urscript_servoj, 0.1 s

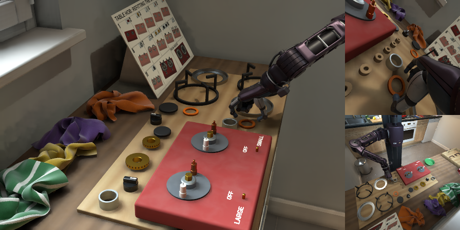R joints 91 58 -115 115 43 -49 69, 499 -187 33, 0 0 -100, 98 19 0, 36, tips 13 6 95, 13 73 96, 5 37 63, -8 34 55, -18 33 50. Torso joints 589. Base. Camera 201 756 586, 44 -76 -49, -87 -50 0
servoj([1.5930, 1.0042, -2.0011, 2.0083, 0.7517, -0.8477, 1.1990])
rq_move(140)
set_thumb([0.013, 0.006, 0.095])
set_index([0.013, 0.073, 0.096])
set_middle([0.005, 0.037, 0.063])
set_ring([-0.008, 0.034, 0.055])
set_little([-0.018, 0.033, 0.050])
set_torso([0.589])
set_base([0.000, 0.000, 0.0000])

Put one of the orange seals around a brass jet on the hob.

servoj([1.5910, 1.0044, -2.0012, 2.0061, 0.7497, -0.8449, 1.1982])
set_middle([0.005, 0.037, 0.062])
set_little([-0.017, 0.033, 0.050])
set_base([0.000, 0.000, -0.0001])
